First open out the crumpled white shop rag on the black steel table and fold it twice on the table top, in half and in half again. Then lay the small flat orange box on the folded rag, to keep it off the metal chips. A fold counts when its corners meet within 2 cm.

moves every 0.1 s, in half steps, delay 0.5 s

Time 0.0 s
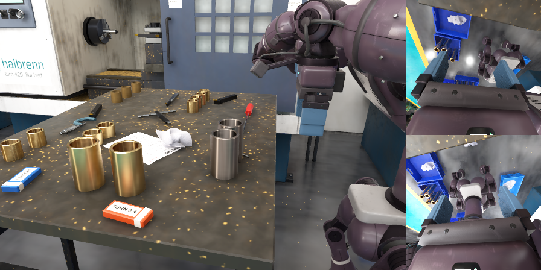C522 R581545501500600500523500597094e564539576 L549549381501600500523500597094e607515318

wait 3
L498500502
L498502502
L498504502502500500500
L498504502e496510499
L496504503502500500500e494512499
L497504505502500500500e494510499
L497506505e494510499
L495504507504500499500e492512500
L495506507e492512500
L493508508504500499500e492512500
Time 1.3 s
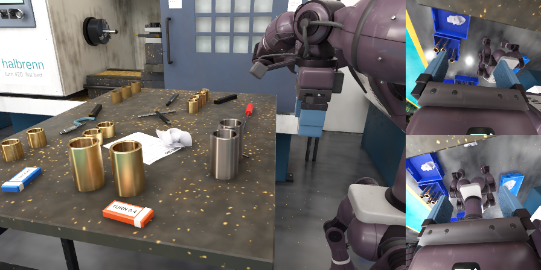C522 R581545501500600500523500597094e564539576 L548549382501600501523499597094e606516318

L494508509504500497500e488514501
L494506509504500499500e488516501
L494508511504500499500e488516501
L492508512504500499500e484512503
L492508512504500497500e482512504
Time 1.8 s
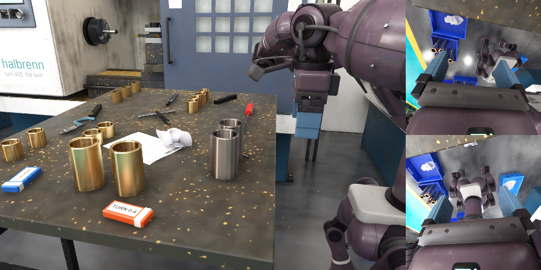C522 R581545501500600500523500597094e564539576 L547551383501600503523497597094e603519318

L491508514e480512504
L491508516504502499500e480516504
L491506516504502499500e480514504
L491506516504502499500e478514505
L489506517e477512505
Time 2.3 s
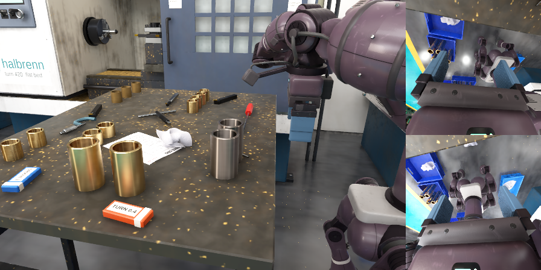C522 R581545501500600500523500597094e564539576 L545553386503600507523492597094e599523319

L487506517504500497500e477510505
L488506519504500497500e475510507
Re500500500 L488506519e475512507
L488504519502502500500e477510509
L490500519e476506511
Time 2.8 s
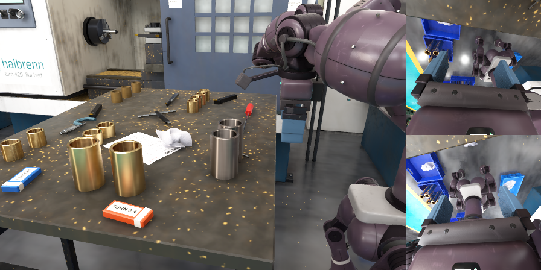C522 R581545501500600500523500597094e564539576 L543555390504599510524490597094e594526320

L490504519502502498500e476504511
L484504522e475504509
L486498521500502500500e472504512
L490498519e476500511
L485500517e476496513
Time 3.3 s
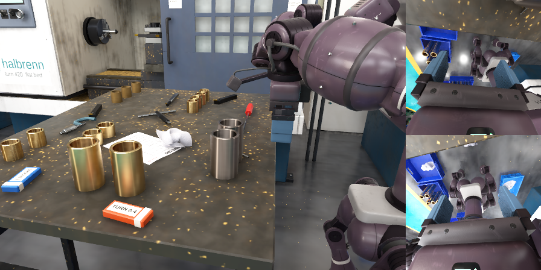C522 R581545501500600500523500597094e564539576 L540556395506599512525487596094e587529322

L487498517e476498513
L488496519500500500500e474500514
L487496517498502500500e476496513
L489494517e478492513
L489492515498500500500e478492513
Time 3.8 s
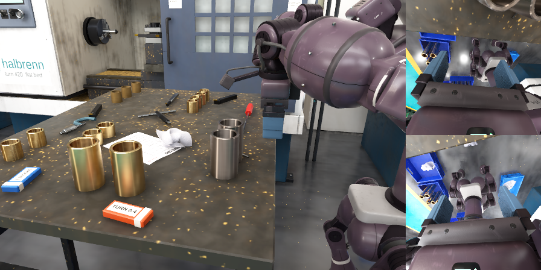C522 R581545501500600500523500597094e564539576 L536556401507599511526487596094e581528325

L487494515e482490510
L486492513498498500500e482488512
L490490512e484486512
L490490512496498503500e484484512
L488492511e484488512
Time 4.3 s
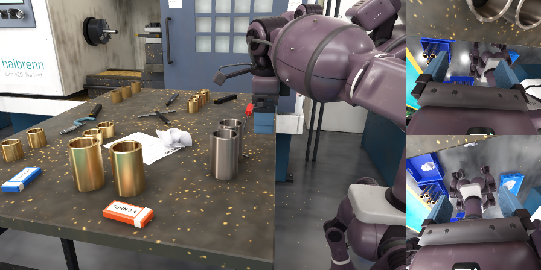C522 R581545501500600500523500597094e564539576 L533555405506599510527488596094e574527329

L488490509496498501500e486488509
L491488508e488486509
L489488508498498502500e491482508
L491488506496496503500e495480505
L491490504e493480508
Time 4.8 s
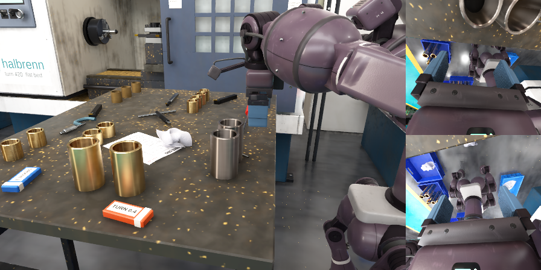C522 R581546501500600500523500597094e564539576 L529552408505600507525491596094e570523331

L491490504498496500500e495484505
L493490504498496502500e493488508
L492488502496498503500e493486508
L492488502496498503500e497482505
L494488501498496502500e499484504
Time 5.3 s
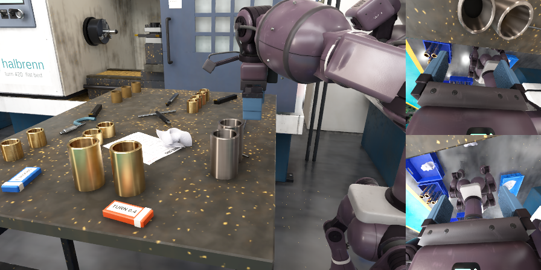C522 R581545501500600500523500597094e564539576 L527549410504600505523494597094e567519334

L496490501e499486504
L494492499498496500500e497488505
L494490499e497488505
L496490499498496502500e500490502
L496490499e498494502
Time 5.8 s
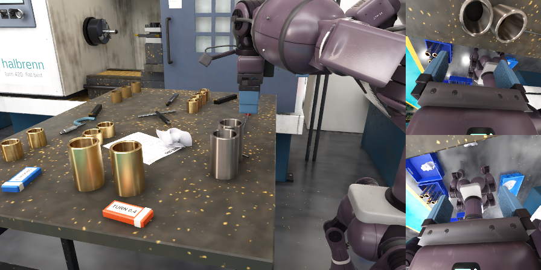C522 R581545501500600500523500597094e564539576 L525547411502600503520497598094e566515335

L496492501498498500500e498492500
L496494501498498500500e498490502
L498494498e500492502
L500494498500498502500e502494500
L496496499500496500500e500494500
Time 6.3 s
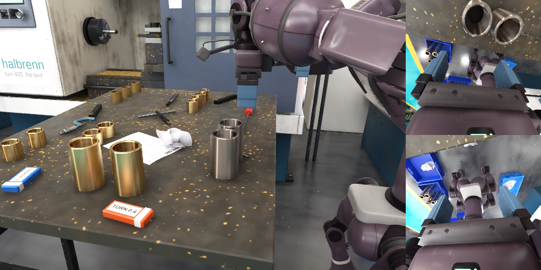C522 R581545501500600500523500597094e564539576 L524544411501600501517499599094e566513336

L498496500
L500496500
L500498498
L498498498498500502500
hold
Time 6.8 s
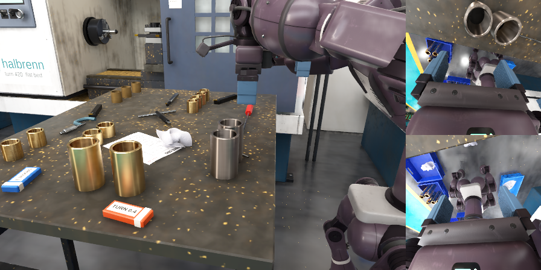C522 R581545501500600500523500597094e564539576 L523543410500600501515499599094e566511336

L500498502500500500500
L500500500
hold
hold
L484508522500498500500
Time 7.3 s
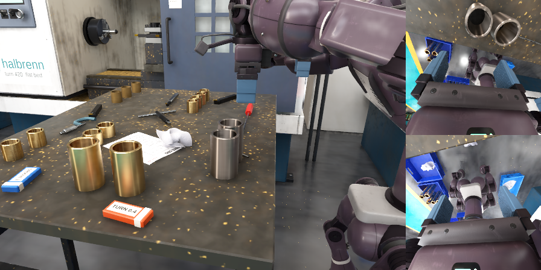C522 R581545501500600500523500597094e564539576 L522542410500600500514500599094e566510336

L462516545e444520536
L443526567500496500500e424528555
L431528580500496500500
L427530589500496500500
L423534592500494500500
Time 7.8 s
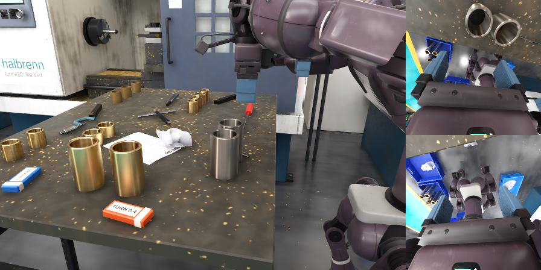C522 R581545501500600500523500597094e564539576 L522542410500600500514500599094e564511338

L425544589500494502500
L428552587500494502500
L435560579e452532582
L441562572500496502500e461528576
L454554555500496502500
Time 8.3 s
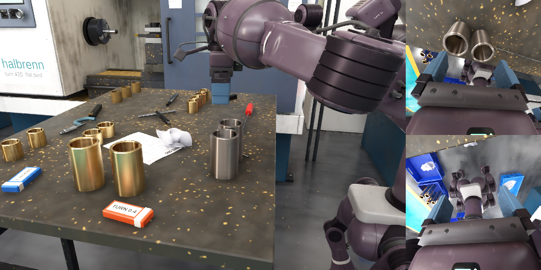C522 R581545501500600500523500597094e564539576 L504550432501600500510500600094e542521357

L467538540
L482520520
hold
hold
hold
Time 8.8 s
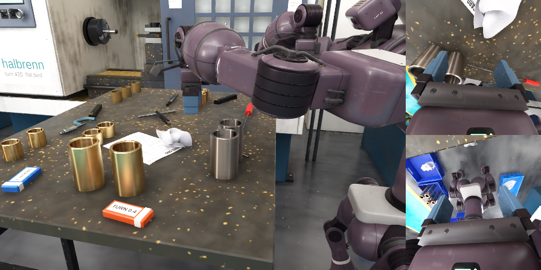C522 R581545501500600500523500597094e564539576 L489563451500600500506500600094e530529377

hold
L500512502500480500460
L501524504502460500460
L502536508502446500460
L502540508502438502500
L504542509502434502500e500516500
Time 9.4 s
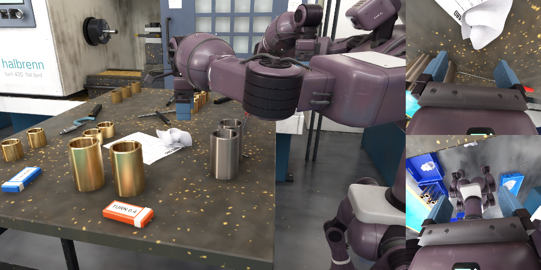C522 R581545501500600500523500597094e564539576 L485567455500600500506500600094e529531380

L504542507502436502463
L501534506502448500500
L503526504502462500500
L500512502502478500500
hold
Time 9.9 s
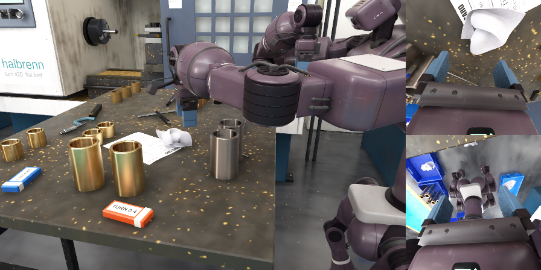C522 R581545501500600500523500597094e564539576 L486575456499600501464499593076e529535380

hold
hold
hold
hold
L500516500
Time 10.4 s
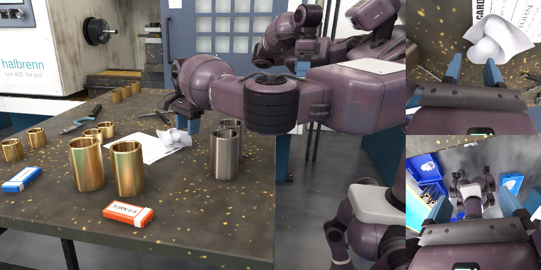C522 R581545501500600500523500597094e564539576 L486581458499600502433497574046e529538381

L500530500
L502538502
L502536502
L502532500
L500528500
L498524500
L500520500
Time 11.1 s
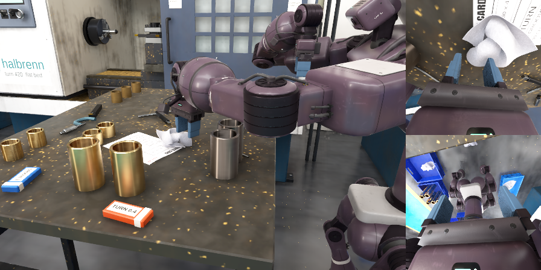C522 R581545501500600500523500597094e564539576 L486586458499600502433498574046e529541381

L500514498498500500500
hold
hold
L502512498500500498500
hold
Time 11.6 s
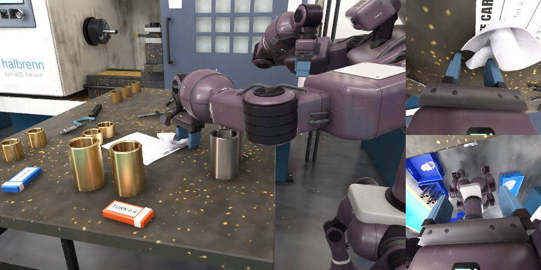C522 R581545501500600500523500597094e564539576 L487592458498600503433497574046e530544381

hold
hold
L500510498499500496460
L500510498499500496460
L502510498500500498460
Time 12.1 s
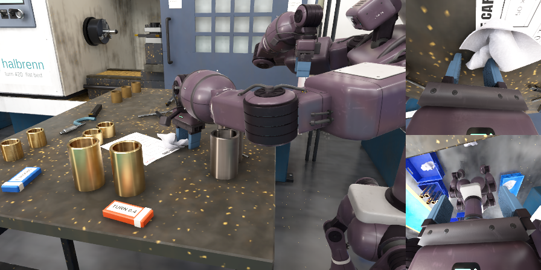C522 R581545501500600500523500597094e564539576 L487593458497600502433496574046e530544381

hold
L502510498497500496464
hold
hold
hold
hold
